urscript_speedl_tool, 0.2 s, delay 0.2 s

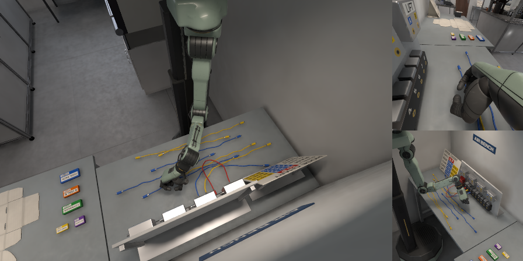R -136 1024 203, 11 90 -42, -98 16 9, 6, tips 22 39 129, 24 74 131, 8 53 89, -13 48 80. Base. Camera 1968, -1 87 48, 100 1 0

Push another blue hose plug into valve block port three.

speedl(in_tool([0.056, 0.146, 0.020, -0.35, 0.07, 0.59]), a=5)
rq_move(242)
set_thumb([0.000, 0.000, 0.000])
set_index([0.000, 0.000, 0.000])
set_middle([0.000, 0.000, 0.000])
set_ring([0.000, 0.000, 0.000])
set_base([0.000, 0.000, 0.00])
